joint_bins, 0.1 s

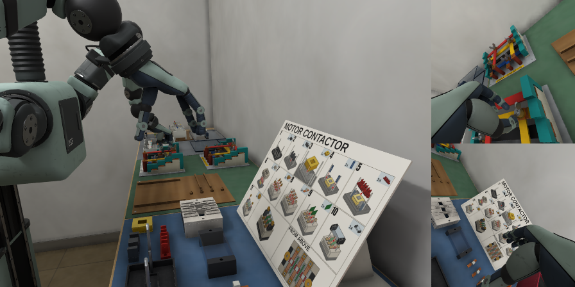R joints 168 75 61 130 84 -22 -49, 369 -295 304, -1 0 -100, 95 30 -1, 81, tips 13 -10 103, 18 89 104, 3 90 105, -11 90 102. L joints 142 12 -52 136 -32 25 -15, 351 443 92, 0 0 -100, -85 -52 0, 8, tips 13 -24 104, 13 -52 105, 5 -37 62, -9 -34 55. Torso joints 744. Base. Camera 367 -780 394, 16 96 -23, 98 -17 -4

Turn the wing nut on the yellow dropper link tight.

128 128 128 128 128 128 128 255 128 128 128 128 128 128 128 128 128 128 128 128 126 125 130 127 132 129 138 31 128 128 128 128 128 128 128 128 128 128 128 128 128 128 128 128
